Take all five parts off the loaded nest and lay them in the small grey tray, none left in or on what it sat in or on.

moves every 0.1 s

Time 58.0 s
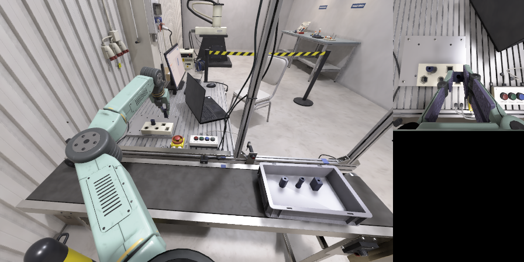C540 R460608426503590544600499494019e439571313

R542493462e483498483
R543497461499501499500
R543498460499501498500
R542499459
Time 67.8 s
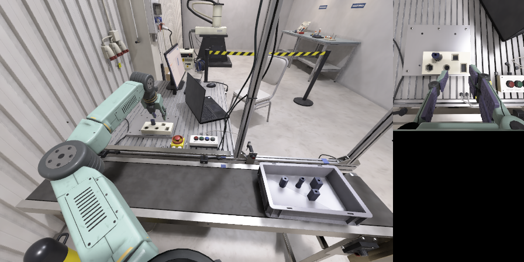C540 R449612419504590543600499493044e431574305

R454507524
R461515525501499501500
R473521523
R487522517
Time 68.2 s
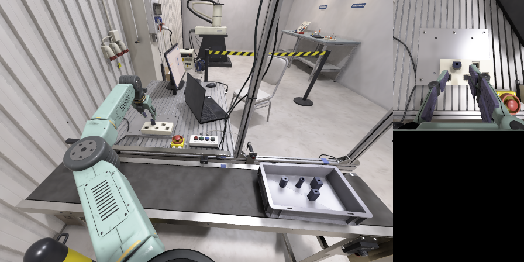C540 R434618428503590543600499494044e437577312

R497516511
R501508506
R501502503501500501500
R501500501
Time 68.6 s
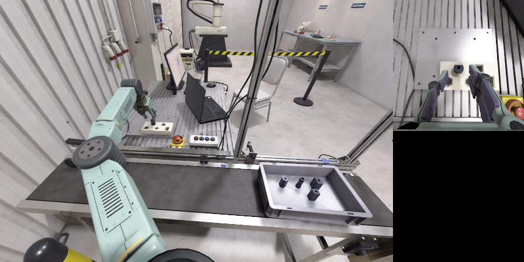C540 R434622430503590543600500494044e440579315

hold
hold
R501507504
R501514507
